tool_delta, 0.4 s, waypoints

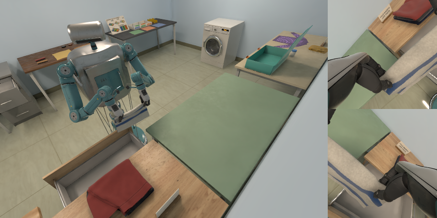R -356 759 758, -14 98 16, 64 21 -74, 8, tips 14 25 125, 22 48 125, 2 48 126. L -196 760 899, -14 98 15, -64 -21 74, 6, tips 18 -26 125, 22 -46 124, 3 -46 125. Base. Camera 1745, -4 67 74, 100 7 0

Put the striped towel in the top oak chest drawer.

R500500500500500500493t505538486i497481490m504489494 L500500500500500500495t501465487i497517492m503509495 B494380500
